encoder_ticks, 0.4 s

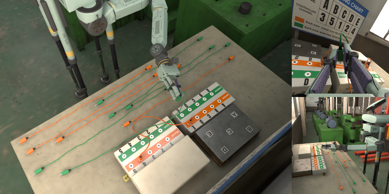R joints -90 95 100 130 30 -23 38, 786 81 177, 94 -33 1, -31 -87 39, 13. Torso joints 619. Base. Camera 1114 -344 1009, -41 32 -86, 60 80 1
1021,3126,3181,3525,2394,1788,2476,13,619,0,0,2048

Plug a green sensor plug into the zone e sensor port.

1133,3274,3268,3559,2268,1532,2591,0,619,0,0,2048
